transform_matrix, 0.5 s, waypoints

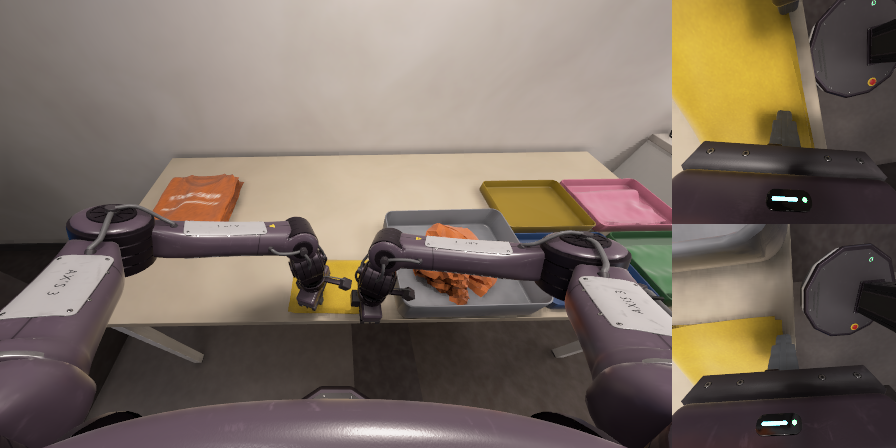R 373 -86 16, 0 7 -100, -100 -1 0, 0. L 408 40 16, 0 -7 -100, -94 34 -3, 0. Base. Head 0 50. Camera 129 -16 697, 64 1 -77, 0 -100 -1
right matrix: 0.008 -1.000 0.003 0.373 -0.997 -0.007 0.071 -0.086 -0.071 -0.003 -0.997 0.016; gripper: 0.000
left matrix: -0.339 -0.941 0.002 0.408 -0.939 0.338 -0.068 0.040 0.063 -0.025 -0.998 0.016; gripper: 0.000
base: 0.000 0.000 0.000
head: 0.001 0.874

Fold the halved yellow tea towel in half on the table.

right matrix: 0.006 -1.000 0.000 0.373 -0.997 -0.006 0.072 -0.086 -0.072 0.000 -0.997 0.012
left matrix: -0.339 -0.941 0.001 0.407 -0.939 0.338 -0.068 0.046 0.063 -0.024 -0.998 0.013
